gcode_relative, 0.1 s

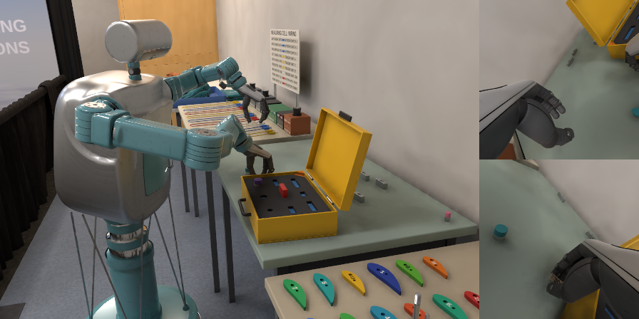R 474 93 835, 0 0 -100, 83 55 0, 9, tips 15 33 124, 21 57 125, 4 57 125. L 424 334 982, 0 0 -100, -100 0 0, 30, tips 15 -24 124, 21 -69 125, 4 -69 125. Base. Camera 684 -1172 1347, -20 92 -33, 98 20 -5

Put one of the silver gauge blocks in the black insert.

T1 G91 G1 X4.2 Y-3.1 Z14.5 A0.0 B-0.2 C-0.5 S0.0
T2 G91 G1 X0.0 Y0.0 Z0.0 A0.0 B0.0 C0.0 S29.6
